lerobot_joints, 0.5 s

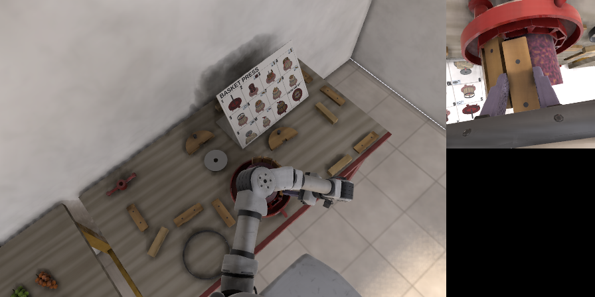R joints 45 98 126 89 98 106 18, 473 -440 859, 70 41 -59, -51 86 0, 35. Torso joints 684. Base. Camera 214 -37 2147, 38 -22 -90, -63 -77 -8
{"j1.pos": 45.1, "j2.pos": 97.8, "j3.pos": 125.7, "j4.pos": 88.8, "j5.pos": 97.7, "j6.pos": 106.0, "j7.pos": 18.1, "grip.pos": 32, "t1.pos": 683.9, "forward.pos": 0.0, "left.pos": 0.0, "turn_left.pos": 0.0}

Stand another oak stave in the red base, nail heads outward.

{"j1.pos": 44.8, "j2.pos": 97.1, "j3.pos": 126.4, "j4.pos": 89.5, "j5.pos": 98.2, "j6.pos": 105.6, "j7.pos": 17.0, "grip.pos": 27, "t1.pos": 683.9, "forward.pos": 0.0, "left.pos": 0.0, "turn_left.pos": 0.0}
